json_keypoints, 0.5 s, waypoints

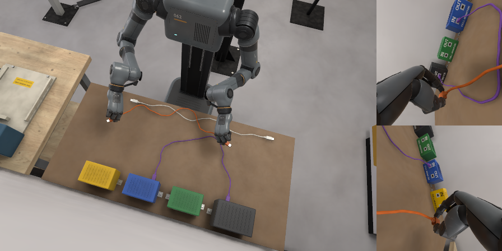R 580 -232 110, 42 -34 -84, 82 53 19, 3, tips 14 32 123, 25 58 125, 6 45 63, -14 43 56. L 513 304 101, 29 54 -79, -96 13 -26, 3, tips 15 -33 123, 25 -60 125, 6 -44 65, -13 -41 57. Base. Camera 883 188 1085, -36 -7 -93, -31 95 5
{"right": {"points": [529.5, -191.2, 211.3, 570.2, -238.4, 108.1, 589.3, -226.0, 112.5], "thumb": [14.0, 31.9, 122.9], "index": [24.5, 58.4, 124.8], "middle": [5.6, 44.8, 63.1], "ring": [-13.6, 42.7, 56.1]}, "left": {"points": [478.1, 238.5, 195.5, 502.0, 305.3, 98.0, 523.6, 302.4, 104.0], "thumb": [15.3, -32.7, 123.2], "index": [24.6, -59.6, 124.5], "middle": [5.6, -43.9, 64.6], "ring": [-13.4, -41.0, 57.4]}, "base": [0.0, 0.0, 0.000]}

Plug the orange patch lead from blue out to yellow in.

{"right": {"points": [552.8, -190.1, 215.6, 604.1, -224.1, 112.2, 617.8, -210.1, 116.3], "thumb": [16.6, 41.1, 120.2], "index": [23.5, 47.6, 120.9], "middle": [5.6, 44.3, 63.4], "ring": [-13.4, 42.6, 56.2]}, "left": {"points": [527.6, 155.6, 214.4, 567.2, 208.3, 113.6, 584.9, 200.2, 118.3], "thumb": [19.4, -54.4, 115.0], "index": [22.6, -39.5, 115.5], "middle": [5.6, -44.9, 63.4], "ring": [-13.4, -43.0, 56.4]}, "base": [0.2, 0.0, 0.000]}
